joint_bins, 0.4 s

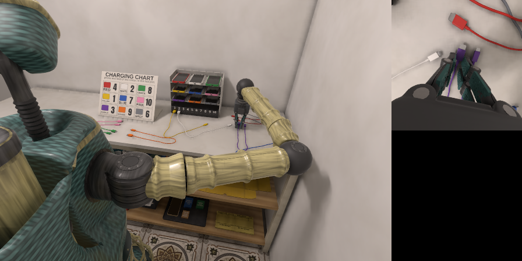R joints 87 73 101 95 87 94 -152, 733 -563 787, 10 -1 -100, -10 -99 0, 15. Torso joints 401. Base. Camera -329 -453 1392, 84 11 -54, 15 -99 3

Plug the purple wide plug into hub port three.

129 117 134 143 129 134 146 17 128 128 128 128
